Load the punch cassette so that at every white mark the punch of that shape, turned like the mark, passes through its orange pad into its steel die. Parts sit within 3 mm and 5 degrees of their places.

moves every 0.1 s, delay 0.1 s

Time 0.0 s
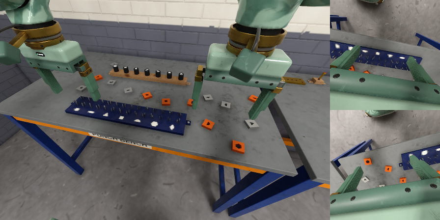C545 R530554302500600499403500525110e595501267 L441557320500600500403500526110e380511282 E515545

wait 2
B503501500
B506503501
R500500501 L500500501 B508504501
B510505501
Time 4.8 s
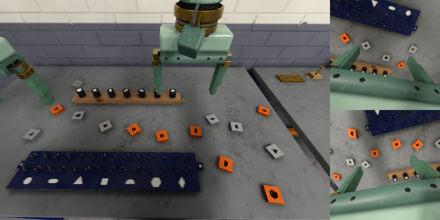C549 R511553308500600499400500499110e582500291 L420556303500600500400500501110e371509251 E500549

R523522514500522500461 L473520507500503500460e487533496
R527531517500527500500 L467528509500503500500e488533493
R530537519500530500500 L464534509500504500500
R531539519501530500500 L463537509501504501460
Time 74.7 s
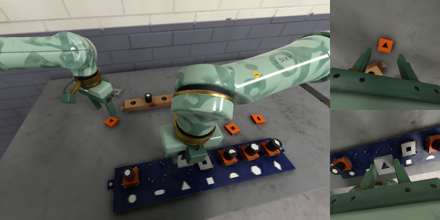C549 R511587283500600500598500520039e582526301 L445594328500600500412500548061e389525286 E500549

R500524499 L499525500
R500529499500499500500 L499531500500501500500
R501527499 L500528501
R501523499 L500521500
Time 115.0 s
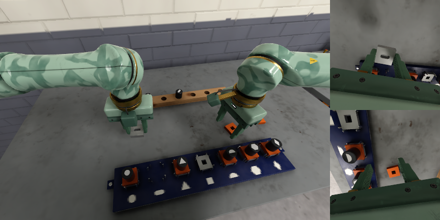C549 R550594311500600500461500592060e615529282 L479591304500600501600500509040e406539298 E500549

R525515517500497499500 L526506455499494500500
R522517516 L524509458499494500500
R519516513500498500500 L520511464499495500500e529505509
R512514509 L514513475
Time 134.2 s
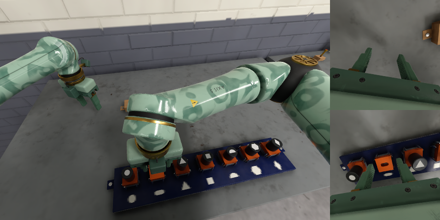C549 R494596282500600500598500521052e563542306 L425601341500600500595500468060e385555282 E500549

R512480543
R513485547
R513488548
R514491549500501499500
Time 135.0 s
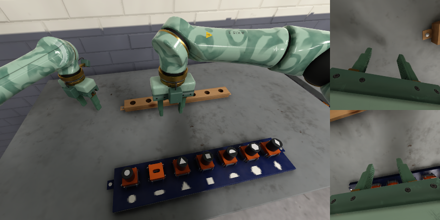C549 R504585323500600499598500520052e575530304 L425601341500600500595500468060e385555282 E500549

R513501550
R513503550
R513506549
R512510545
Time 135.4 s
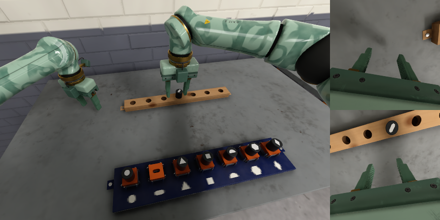C549 R510586347500600499598501520052e570530304 L425601341500600500595500468060e385555282 E500549

R510514538
R507516527
R504515515500500499500
R501510507
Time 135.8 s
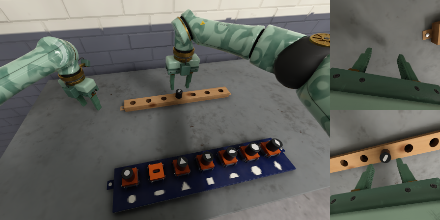C549 R514591359500600500598501520052e564533305 L425601341500600500595500468060e385555282 E500549

R499503502501500500500
hold
hold
R500503499
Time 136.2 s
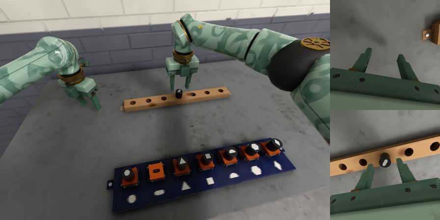C549 R514593360500600500598500520052e562534305 L425601341500600500595500468060e385555282 E500549

R500507498
R500512498
R500516499
R500516500
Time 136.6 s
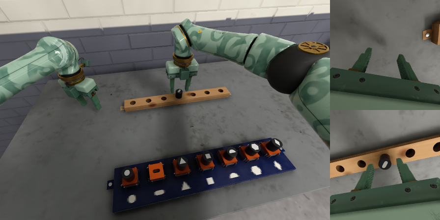C549 R514597360500600500598500520052e562536305 L425601341500600500595500468060e385555282 E500549

R500513499
R500507499
hold
hold
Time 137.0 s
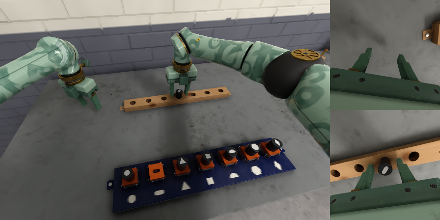C549 R514602360500600500598500520052e562539305 L425601341500600500595500468060e385555282 E500549

hold
R500499500500500500467
hold
hold
hold
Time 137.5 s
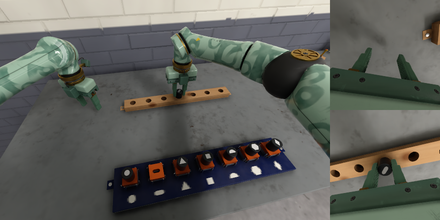C549 R514602360500600500598500520029e562539305 L425601341500600500595500468060e385555282 E500549

R500495499
R500487499
R500476497500501500500
R498467492500502500500e506484499
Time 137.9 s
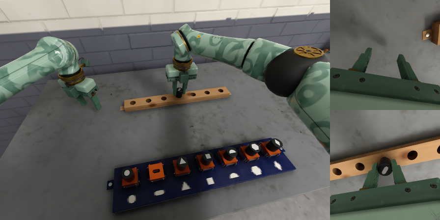C549 R514598360500600500598500520029e562538305 L425601341500600500595500468060e385555282 E500549

R495465480500506500500e514485498
R491469465500511500500e520485497
R488476454500514500500
R486482448500516500500
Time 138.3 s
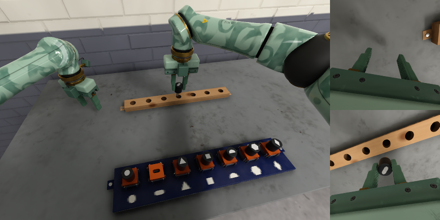C549 R510585347500600501600500505029e570531304 L425601341500600500595500468060e385555282 E500549

R486488446499517500500
R486491446499517500500
R486493445499517500500
R486496445499516500500
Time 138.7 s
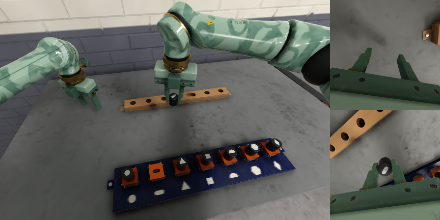C549 R504581324500600501598500480029e575530304 L425601341500600500595500468060e385555282 E500549

R485499445499516501500
R485501445499517501500
R485504446499517500500
R485508446499517500500
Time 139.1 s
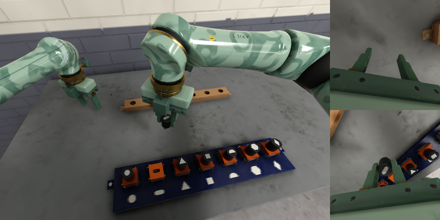C549 R499581304500600501591501460029e573533304 L425601341500600500595500468060e385555282 E500549

R486511450499516500500
R488515454499514500500
R491516465499510501500
R494517477499507501500
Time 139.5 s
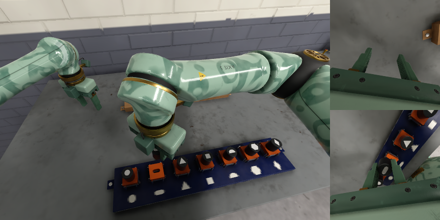C549 R494587284500600500581500441029e564539305 L425601341500600500595500468060e385555282 E500549

R497513488
R499507494500501500500
R500501498
hold
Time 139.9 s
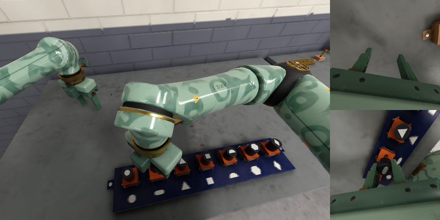C549 R493591279500600500578500437029e561545305 L425601341500600500595500468060e385555282 E500549

hold
R501500500
R501502500
R501506499
R501509499
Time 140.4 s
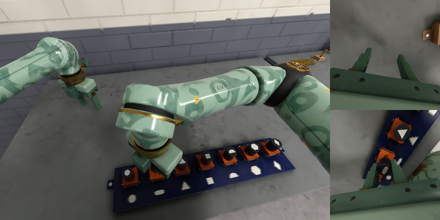C549 R493592279500600500578500437029e561545305 L425601341500600500595500468060e385555282 E500549

R500511499
R500511499
R500509500
R500507500
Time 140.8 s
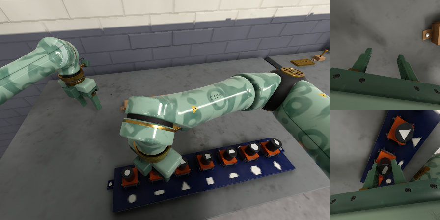C549 R493598279500600500578500437029e561549305 L425601341500600500595500468060e385555282 E500549

hold
hold
hold
R500499499500500500523
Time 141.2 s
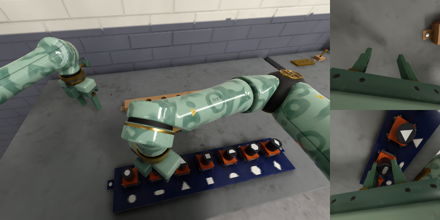C549 R493599279500600500578500437029e562550305 L425601341500600500595500468060e385555282 E500549

hold
hold
R501500500
R501496500
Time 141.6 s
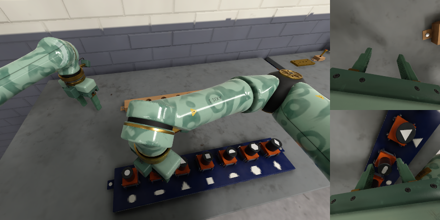C549 R493599279500600500578500437052e561549305 L425601341500600500595500468060e385555282 E500549

R500490500
R501481500
R503473502
R511471509e511483501
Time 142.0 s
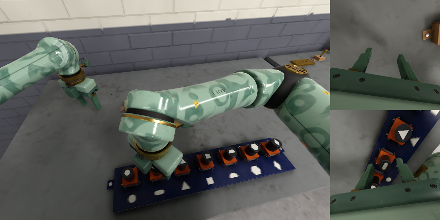C549 R493593279500600500578500437052e562547305 L425601341500600500595500468060e385555282 E500549

R521473518e524484499
R529477524
R532480527
R533484528
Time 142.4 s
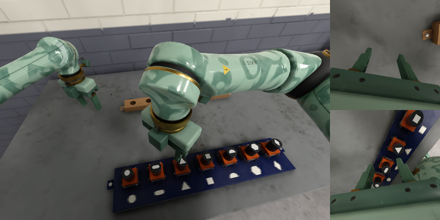C549 R503582288499600500578500437052e571539305 L425601341500600500595500468060e385555282 E500549

R533487529501500499500
R533490528
R531494526
R525500520
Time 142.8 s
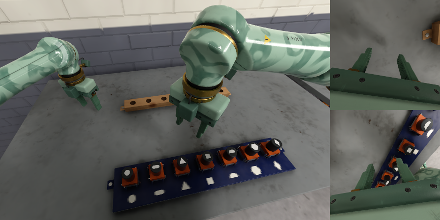C549 R516577300499600500578501437052e588534300 L425601341500600500595500468060e385555282 E500549

R517505515500500499500
R509506508
R503503503
hold
